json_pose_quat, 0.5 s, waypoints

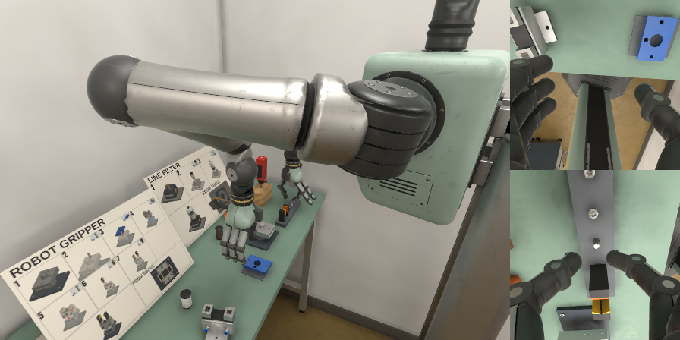R 537 -293 82, 0 1 -100, -97 -25 0, 23, tips 0 -22 145, 23 98 133, 0 18 146, -23 98 133. L 382 172 195, 0 -1 -100, 26 -97 1, 76, tips 0 47 145, 23 -46 146, 0 -46 146, -23 -46 146. Base. Camera -39 609 714, 59 -68 -43, -76 -66 0
{"right": {"position": [0.537, -0.293, 0.082], "rotation": [0.003, -0.790, 0.613, 0.001], "gripper": 0.023, "thumb": [0.000, -0.022, 0.145], "index": [0.023, 0.098, 0.133], "middle": [0.000, 0.018, 0.146], "ring": [-0.023, 0.098, 0.133]}, "left": {"position": [0.382, 0.172, 0.195], "rotation": [0.003, 0.992, 0.129, 0.002], "gripper": 0.076, "thumb": [0.000, 0.047, 0.145], "index": [0.023, -0.046, 0.146], "middle": [0.000, -0.046, 0.146], "ring": [-0.023, -0.046, 0.146]}, "base": [0.000, 0.000, 0.000]}

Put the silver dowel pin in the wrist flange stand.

{"right": {"position": [0.536, -0.294, 0.076], "rotation": [0.005, -0.790, 0.613, -0.001], "gripper": 0.021, "thumb": [0.000, -0.021, 0.145], "index": [0.023, 0.101, 0.130], "middle": [0.000, 0.018, 0.147], "ring": [-0.023, 0.101, 0.130]}, "left": {"position": [0.382, 0.171, 0.195], "thumb": [0.000, 0.048, 0.145], "index": [0.023, -0.046, 0.147], "middle": [0.000, -0.046, 0.147], "ring": [-0.023, -0.046, 0.147]}}
